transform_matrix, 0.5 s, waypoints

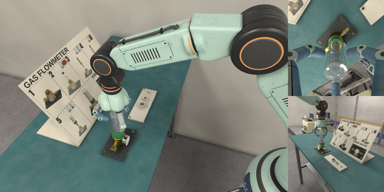R 519 -170 131, 1 0 -100, -100 9 -1, 46, tips 0 -32 132, 27 16 133, -27 16 133. Camera 431 303 704, -1 -72 -69, -100 1 0
matrix: -0.090 -0.996 0.005 0.519 -0.996 0.090 0.001 -0.170 -0.001 -0.005 -1.000 0.131; gripper: 0.046; thumb: 0.000 -0.032 0.132; index: 0.027 0.016 0.133; middle: -0.027 0.016 0.133

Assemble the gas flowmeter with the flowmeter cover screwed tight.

matrix: 0.280 -0.960 0.005 0.519 -0.960 -0.280 0.002 -0.170 -0.001 -0.005 -1.000 0.132; gripper: 0.047
